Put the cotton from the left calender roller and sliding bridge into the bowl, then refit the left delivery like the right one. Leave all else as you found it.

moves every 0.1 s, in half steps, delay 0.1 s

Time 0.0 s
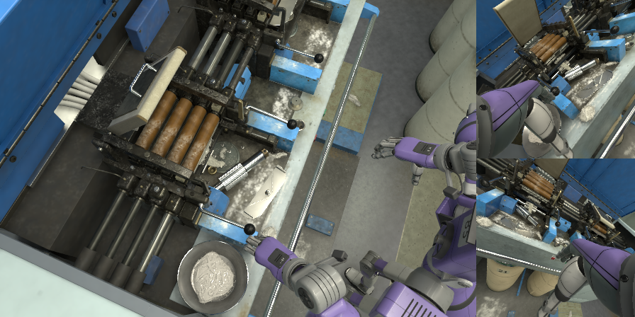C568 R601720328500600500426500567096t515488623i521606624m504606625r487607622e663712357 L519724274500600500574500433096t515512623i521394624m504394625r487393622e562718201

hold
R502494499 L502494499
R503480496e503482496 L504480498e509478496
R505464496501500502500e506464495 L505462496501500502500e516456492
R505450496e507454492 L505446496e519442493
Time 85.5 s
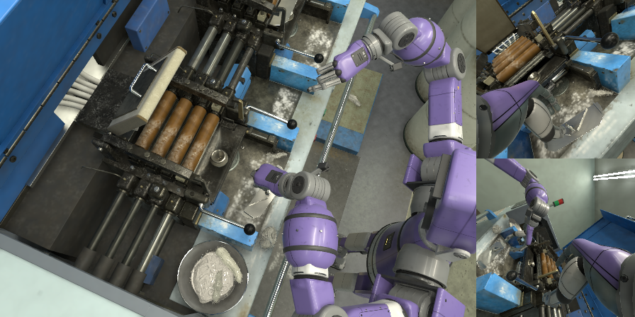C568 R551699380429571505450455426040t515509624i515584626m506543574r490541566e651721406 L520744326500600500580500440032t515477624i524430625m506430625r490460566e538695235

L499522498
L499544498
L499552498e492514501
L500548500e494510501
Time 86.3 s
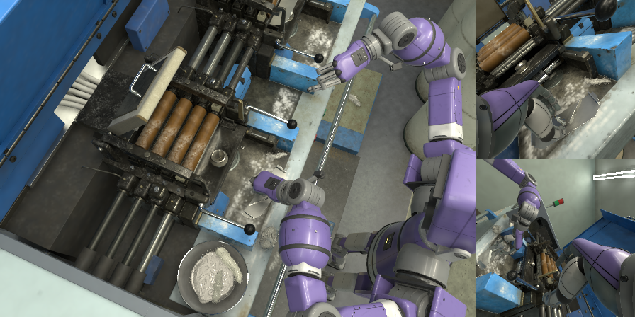C568 R551699380429571505450455426040t515509624i515584626m506543574r490541566e651721406 L520758326500600500580500440032t515477624i524430625m506430625r490460566e535700235

L500522500
hold
hold
Lt500496500i500504500m500505500
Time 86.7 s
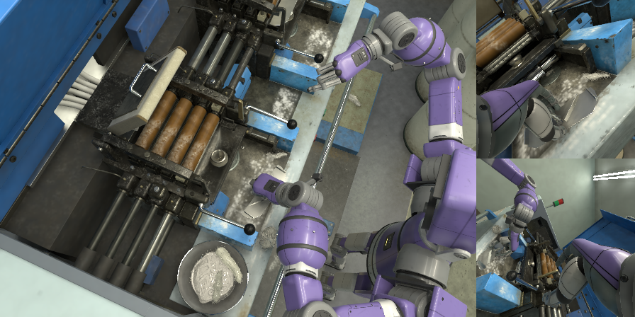C568 R551698380429571505450455426040t515509624i515584626m506543574r490541566e651721406 L520762326500600500580500440032t515477624i524430625m506430625r490460566e534702236

hold
Lt500496500i500504500m500505500
Lt500497500i500504500m500505500
Lt500497500i500504500m500505500
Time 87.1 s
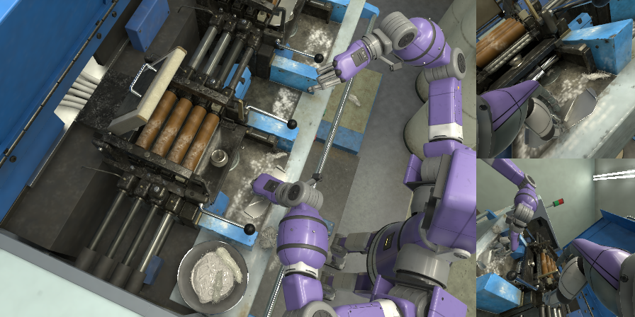C568 R551699380429571505450455426040t515509624i515584626m506543574r490541566e651721406 L520762326500600500580500440024t515473624i524433625m506435625r490460566e534702236

Lt500496500i500504500m500505500
Lt500496500i500504500m500505500
Lt500496500i500504500m500505500
Lt500495500i500505500m500505500
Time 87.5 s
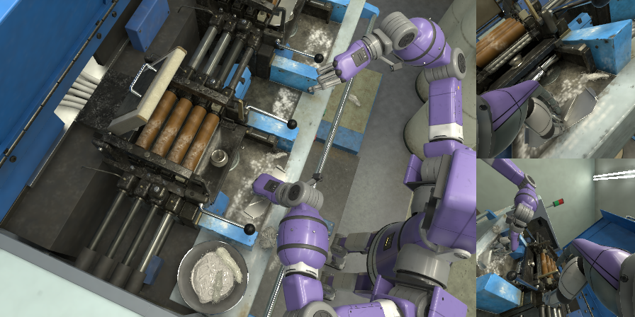C568 R551699380429571505450455426040t515509624i515584626m506543574r490541566e651721406 L520762326500600500580500440016t515471624i524438625m506442625r490460566e534702236

Lt500495500i500505500m500505500
Ri500501500 Lt500494500i500505500m500505500
Rt500496501i501505501m500500508r500499503 Lt500494500i500505500m500501500
Rt500489501i503513501m499506527r499498520 Lt500498499i500505500m500499499
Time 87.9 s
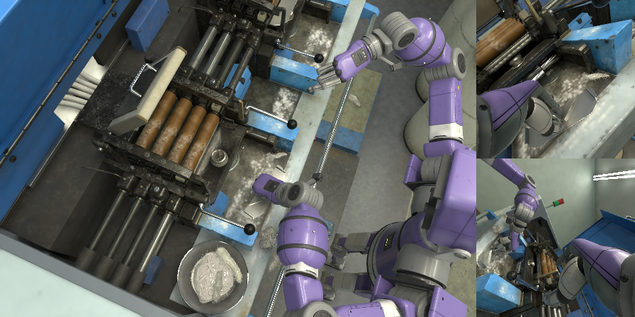C568 R551699380429571505450455426040t515509624i515585626m506543575r490540566e651721406 L520762326500600500580500440008t515468625i524444626m506446626r490460566e534702236

Rt500483499i505516499m498532545r498520547 Lt500494498i499502499m500503498r500500499
Rt501484498i505515498m498554540r497555551 Lt500493498r500500497
Rm499549522r498561534 Lm500504499
Rt500495499m500529505r499546509 Lr500500497
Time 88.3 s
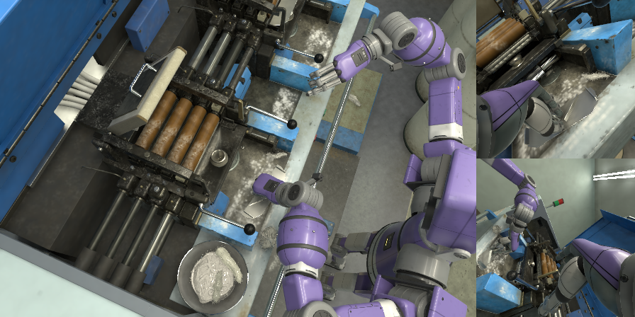C568 R551699380429571505450455426087t515491624i520603625m504583624r488573620e651721406 L520762326500600500580500440007t515467625i524444625m506447625r490460564e534702236

Rm500516500r500520499 Lr500499498
R499500503r500509498 Li500503499r500499498
Lt500492498i499504499m500504499
Rt500504501i500491501m500494499r500497499 L498492501t501485495i499507497m499507497r500500498
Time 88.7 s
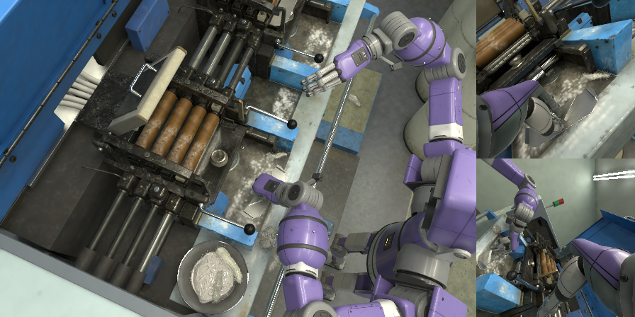C568 R551698380429571505450455426096t515488623i521606624m504606626r487606622e651721406 L520762326500600500580500440006t515467625i524444625m507447625r490459562e534702236

Rt500510501i500486501m500488499r500490500 L498466501t502479492i498510496m499510495r500499497
Rt500514501i500485501m500488500r500488500 L496432502e517472494
Rt500513500i500487500m500488500r500488500 L498402501t501480492r500499497e524462494
Rt500511500i500487500m500487501r500488500 L498390501504498498500t500481493m499508496e524464494
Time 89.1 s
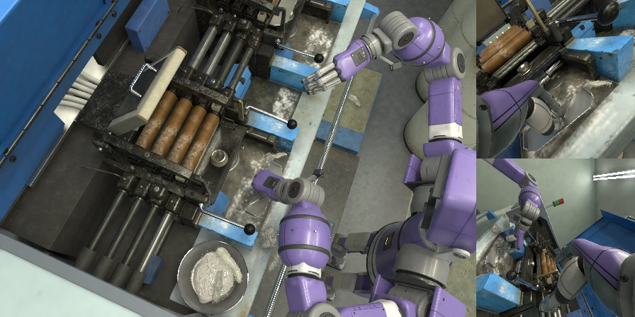C568 R551698380429570505450455426077t515500624i521590625m504594625r487595622e651721406 L519752326500600500580500440000t517463623i525444625m506451623r490458559e535699235

Rt500512500i500488500m500488500r500488500 L496390502512498497500i497512495m500504498r500499498e519474485
Rt500513500i500488500m500488500r500488500 L492396501523498498500e515484476
Rt500511500i500488500m500488500r500488500 L487414499533496496500e507500462
R496500495501500502500t500510500i500490500m500488500r500488500 L482436499537494494500e501512458
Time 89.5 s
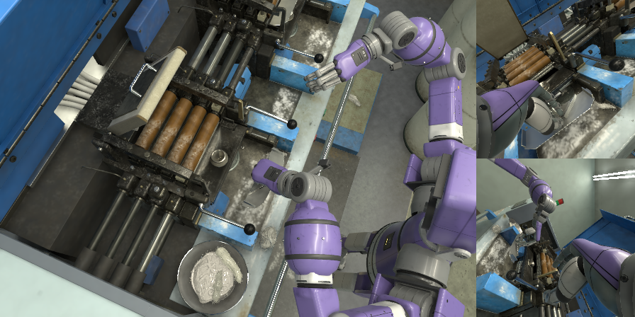C568 R551698380429571505450455426047t515515624i521575625m504579625r487580622e651721406 L519730327501599512581506442000t517462623i525444625m506452623r490457556e539693232

R491500489508498508500t500509500i500495500m500490500r500489500 L483452501540494495500e498518457
R483498481515494513500t500508500i500497500m500495500r500495500 L484458503540494495500
R476502476520492520500t500503500m500497500r500496500 L485464500539494494500m499503499r500500499
R473498473522490525500t500499500m500499500 L485462500540496495500
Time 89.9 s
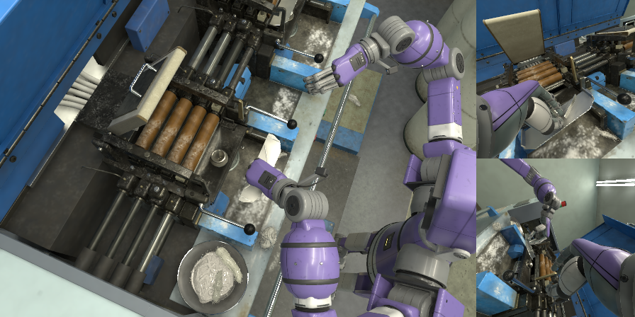C568 R548698377425565507455457422027t515525625i521567625m504568625r487569622e650721406 L515720328504592539584518449000t517462624i525444625m506452623r490457556e539697223

R471500469525488526500t500504499i500497499m500498499 L485462500540496495500
R471500469525488526500t500501500i500499500m500499500 L484464503540494495500
R469500470525490526500t500505499i500498500m500499500 L486464502540494495500
R470500472525490526500t500500501i500502500m500501500 L486466502540494495500e500520476
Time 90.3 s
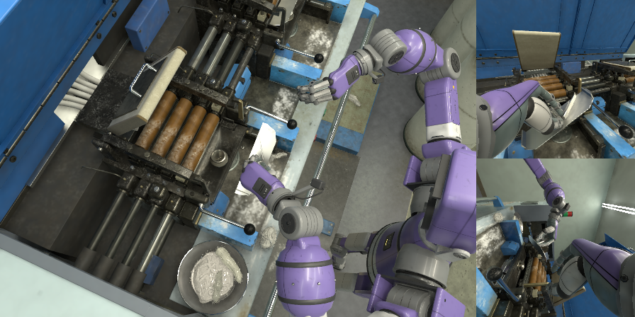C568 R542697371413548511469465412023t515527624i521565625m504566625r487567622e648722407 L512711329505577564586529459000t517461623i525444625m506452623r490457555e538702216

R470500472525488526500 L485466500540494495500e501518478
R469500470523488527500t500499500 L486464502540496495500
R467502471523490527500 L484466503539496494500
R467500471525490526500 L484466503540494495500
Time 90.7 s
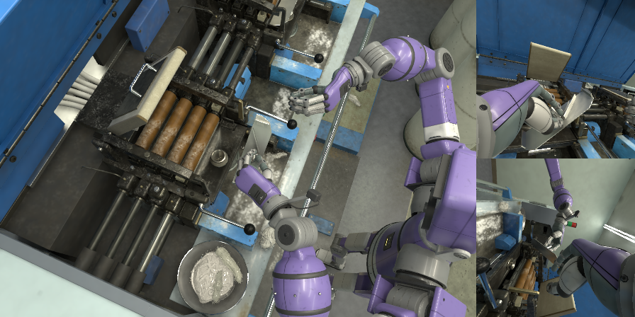C568 R535696365405528511482477404024t515527625i521566625m504567625r487567622e643723407 L509703330505555583589535471000t517461623i525444625m506452623r490457555e538706212

R466502469525488526500 L485466505540494495500t501484494i496513495
R467500471525488526500 L485466505540494495500
R467502471525490526500e469506499 L485466505540494495500
R468500473525490526500e466506498 L485466507540494495500
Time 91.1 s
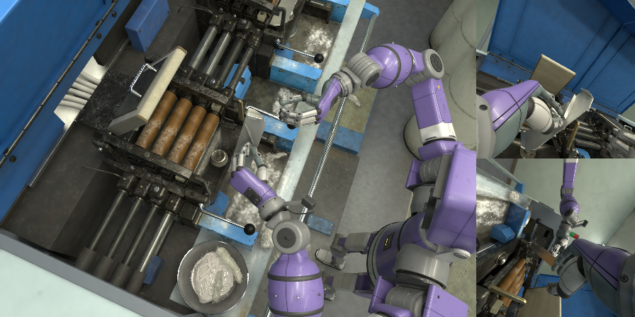C568 R527696359400508506493493400024t515527624i521567625m504567625r487567622e636725407 L505694332503529596591538486000t517461623i525444626m506452623r490457555e535714212

R466500473525490526500e459514496 L486464508540496495500
R464500474522490525500e454520494 L486466508540496495500m500502499
R466498473523488527500e453522493 L486464508541494495500
R467500475525488526500 L484468507539494494500e475560548
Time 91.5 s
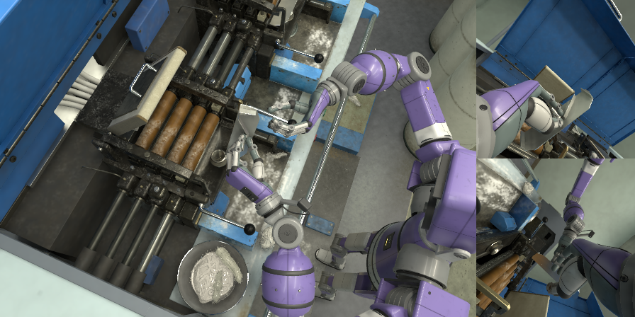C568 R520695353401488498501510401024t515527624i521567625m504567625r487567622e628727407 L502686333500501600593537500000t517461624i525444626m506452623r490457555e530723217

R467502475525490526500 L484466509540494495500e475570557
R471498478521492523500 L486468508536494497500e481566561
R477500484515494515500 L490478507527496497500e487552550
R486498489509496511500 L495486502519498498500e492538536
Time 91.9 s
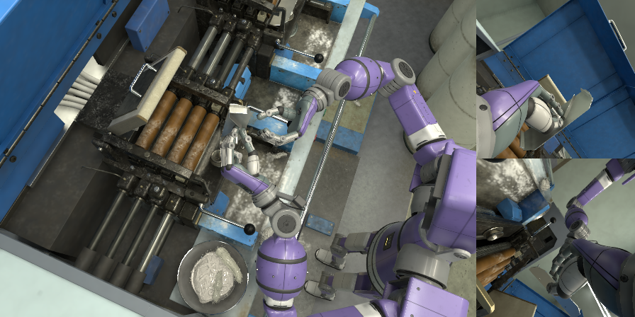C568 R513694347405473488504527404024t515527624i521567625m504567625r487567622e618732405 L499678335496475597594532512000t517461623i525444626m506452623r490457555e526736228

R495500494505498506500 L498494501e495526524
Li496514494m500501500e499514513
R502500499
L501500502502500499500
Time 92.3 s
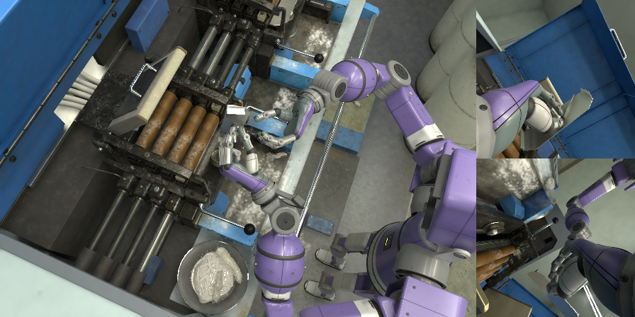C568 R512694346406469486505531405024t515527624i521567625m504567625r487567622e615733404 L498676335495470595594531515000t517461623i525444626m505452623r490457555e525742233

Lt501483493i496515494m500502500
hold
R498498496499500498500
R491494491492502492500 Lt500489496i496510496m500506497
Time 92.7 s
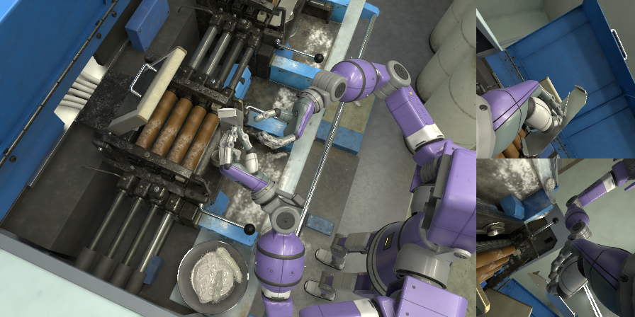C568 R512694346406470486505531405024t515527624i521567625m504567625r487567622e615733404 L498677335495469595594530515000t517456622i524448624m505451625r490457555e525742233

R483490486485504487500
R477486482480508480500 Lm500505498
R473486479480508480500
R469486483485506485500 Lt499488495i497513495
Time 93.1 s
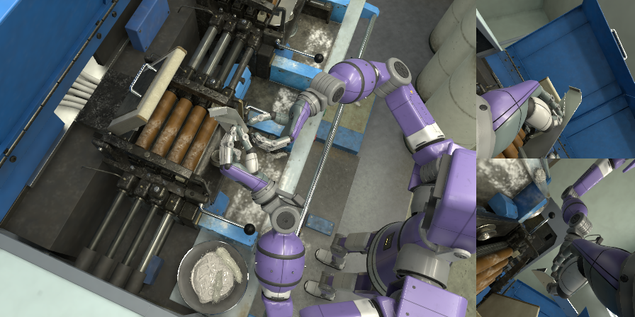C568 R508692343403479492503519402024t515527624i521567625m504567625r487567622e613728402 L498677335495469595594530515000t517456622i523447625m505454624r490457555e525742233

R464490488489504490500
R464492494
R472494497499500498500 L500500500
R485498500
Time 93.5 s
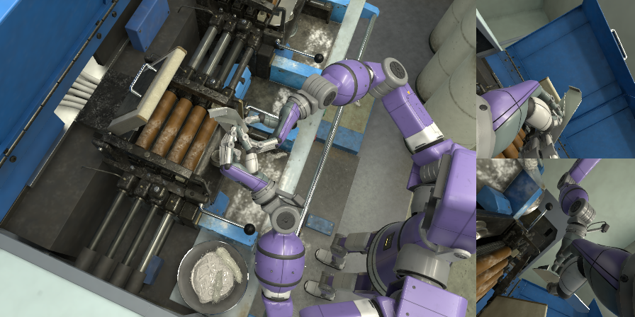C568 R500690341401485496502512401024t515527624i521567625m504567625r487567622e607723399 L498677335495469595594530515000t517456622i523447626m505454624r490457555e525742233

hold
hold
hold
Rt500504500i500497500m500496500r500495500 Lt498488495i497513494
hold
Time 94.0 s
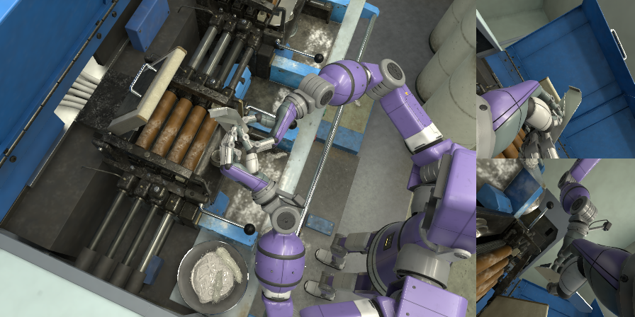C568 R499690341401485496502513401024t515527624i521567625m504567625r487567622e605723398 L499677335495469595594530515000t517456622i523447626m505454624r490457555e525742233

Rt500504500i500497500m500496500r500495500
Rt500503500i500497500m500496500r500495500
Rt500503500i500497500m500496500r500495500
Rt500503500i500496500m500496500r500495500
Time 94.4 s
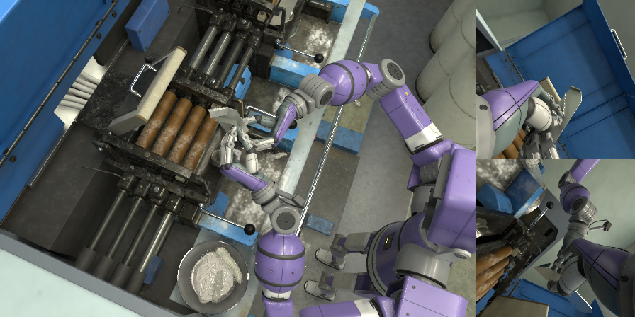C568 R499690341401485496502513401016t515532624i521563625m504562625r487561622e605723398 L498677335495469595594530515000t517456622i523447625m505454624r490457555e525742233

Rt500503500i500496500m500496500r500494500
Rt500503500i500496500m500496500r500497500
Rt500504500i500496500m500496500r500500499 Lt497488495
Rt500499500i500496500m500501500
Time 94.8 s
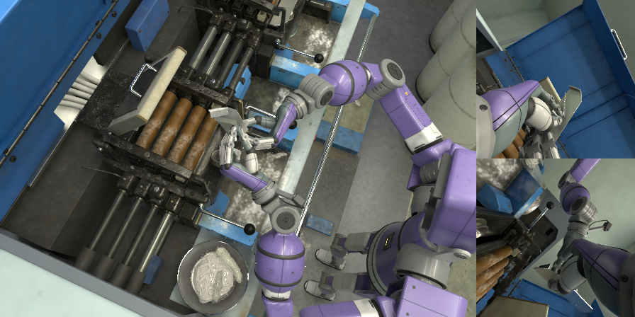C568 R499690341401485496503513401008t515534624i521558625m504557625r487556623e605723398 L498677335495469595594530515000t517456622i523447625m505454624r490457555e525742233

Ri500496501
Ri500496500m500500499
Rt500503499
Rt501515495i500493496m500495498r501498499
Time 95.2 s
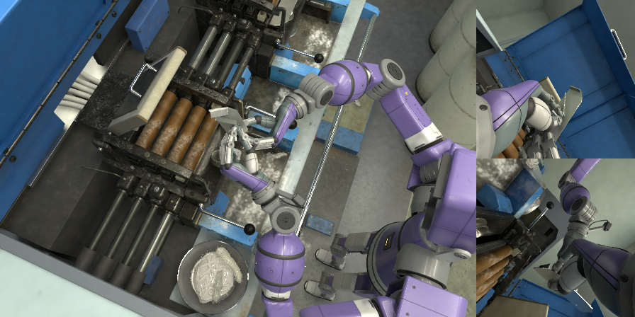C568 R499690341401485496502513401007t515534624i521554626m504558625r487557621e605723398 L499677335495469595594530515000t516456622i523447625m505454624r490457555e525742233

Rt503526490i499488494m501492497r501497499
Rt503529487i499487493m501490496r501496499
Rm501489495r500496498
Rr500495498 Lt497489496
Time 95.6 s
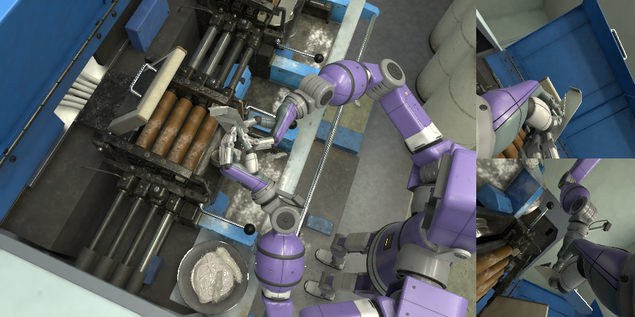C568 R499690341401485495503513401001t516538623i520550624m504558626r488557622e605723398 L498677335495469595594530515000t516456622i523447625m505454624r490457555e525742233

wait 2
Rt503526488
hold
Li497514494m501504498
hold
Lt498494498i498509497m500502499
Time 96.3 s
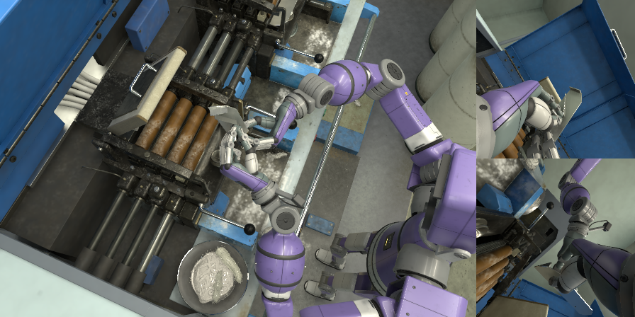C568 R499690341401485495503513401001t515539623i519550624m505558626r487557622e605723398 L498677335495469595594530515000t516456623i523447625m505454624r490457555e525742233

R500500500 Lt499499500i499502500m499500500
Lt500501500i499500500m499499500
Lt500502500i499499499m500498500
Lt500503500i499499499m500497500
